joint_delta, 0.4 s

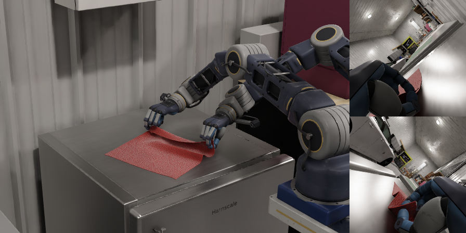R joints 25 76 60 102 23 36 -119, 591 177 18, -18 54 -82, -25 78 57, 0, tips 14 29 90, 16 39 92, 5 38 52, -8 36 47. L joints -10 73 -4 55 119 -92 -42, 804 245 18, -4 58 -81, 26 -78 -57, 0, tips 14 -31 90, 16 -41 92, 5 -38 52, -9 -36 47. Torso joints 513. Camera -580 1171 745, 74 -55 -38, -59 -80 1

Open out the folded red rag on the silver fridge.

R521496496502493519498500t503520488i504482484m500500501r500500501 L497506502486501492495500t503480487i505519483m500500500
